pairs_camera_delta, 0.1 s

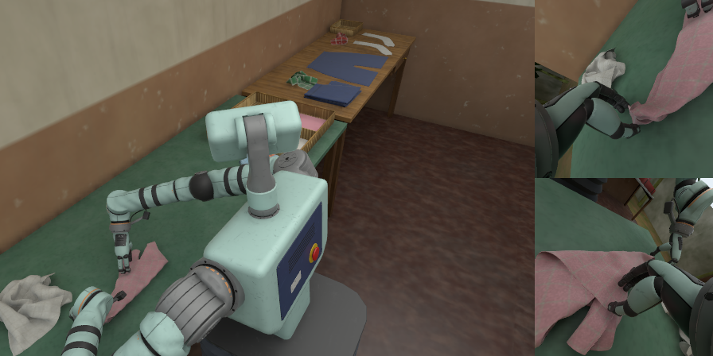R -452 282 1255, -2 80 60, 9 60 -80, 32, tips 13 17 105, 17 61 106, 3 61 105. L -507 417 1090, -2 80 60, 88 30 -37, 33, tips 13 -16 105, 17 -62 106, 4 -62 106. Base. Camera 1016, 2 -80 -60

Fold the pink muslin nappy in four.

R: position x=+1 y=+8 z=+1 rotation rx=-0.3 ry=+0.2 rz=+0.5 grip=+1 thumb thumb_x=+0 thumb_y=+0 thumb_z=+0 middle middle_x=+0 middle_y=+1 middle_z=+0 | L: position x=-1 y=+1 z=+0 thumb thumb_x=+0 thumb_y=+0 thumb_z=+0 index index_x=+0 index_y=+0 index_z=+0 middle middle_x=+0 middle_y=+0 middle_z=+0 | base forward=+0 left=+0 turn_left=+0.0
